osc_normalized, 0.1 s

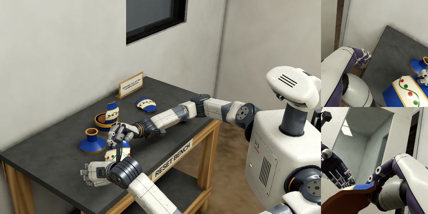R 603 -237 1078, 63 70 -33, 42 6 91, 1, tips 14 37 124, 24 53 125, 6 54 125, -10 43 56, -22 42 50. L 644 -111 1088, -28 -77 -57, -96 23 17, 96, tips 15 17 121, 21 -111 122, 4 -112 122, -12 -111 119, -28 -109 99. Base. Camera 713 885 1879, -21 -85 -49, -97 22 4

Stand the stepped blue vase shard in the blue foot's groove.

[-0.068, -0.130, 0.001, -0.088, 0.027, -0.050, 1.00, 0.000, 0.000, 0.000, 0.000, 0.000, 0.000, 0.000, 0.000, 0.000, 0.000, 0.000, 0.000, 0.000, 0.000, 0.000, 0.000, 0.000, 0.000, 0.000, 0.000, 0.000, -0.99, 0.000, 0.000, 0.000, 0.000, 0.000, 0.000, 0.000, 0.000, 0.000, 0.000, 0.000, 0.000, 0.000, 0.000, 0.000, 0.000, 0.000, 0.000]
